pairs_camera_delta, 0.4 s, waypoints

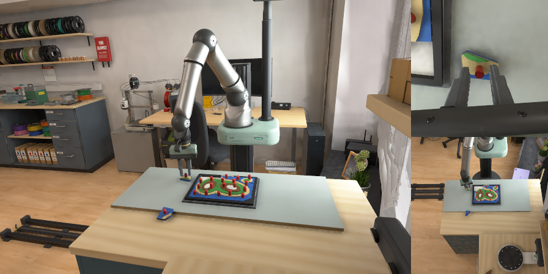R -87 153 1144, 6 95 32, -100 5 6, 25. Base. Camera 544, -6 -95 -31

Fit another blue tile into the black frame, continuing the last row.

position x=+0 y=+6 z=+2 rotation rx=-0.1 ry=+0.0 rz=+0.1 | base forward=+0 left=+0 turn_left=+0.0
